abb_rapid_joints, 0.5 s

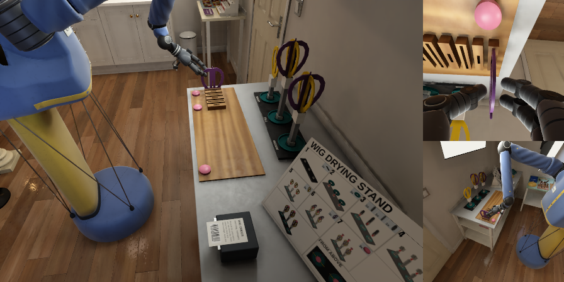R joints 111 -1 -132 119 -72 -37 135, 735 10 941, 70 -13 -71, 22 98 4, 21, tips 0 -22 177, 15 21 178, -15 21 178. Torso joints 740. Base. Camera 335 -1175 1556, 25 69 -68, 93 -37 -2
MoveAbsJ [110.9,-1.0,-132.5,119.2,-71.9,-36.8,135.2], vmax, fine, tool0;
g_MoveTo 20.8;
Set_thumb [0.0,-22.3,176.7];
Set_index [15.2,21.0,177.7];
Set_middle [-15.2,21.1,178.3];
Set_torso [740.1];
Set_base [0.0,0.0,0.0];

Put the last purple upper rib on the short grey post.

g_MoveTo 3.5;
Set_thumb [0.0,-12.8,176.7];
Set_index [15.2,13.8,177.8];
Set_middle [-15.2,10.0,178.4];
